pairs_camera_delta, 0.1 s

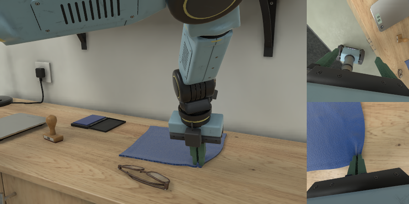R 106 134 755, 13 83 55, 94 6 -32, 4. L -568 -108 728, 2 97 26, 96 -9 25, 110. Camera 1142, -2 -97 -26

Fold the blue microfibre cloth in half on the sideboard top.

R: position x=-6 y=-14 z=-3 rotation rx=-1.2 ry=+0.8 rz=-3.0 grip=-4 | L: position x=+0 y=+0 z=+0
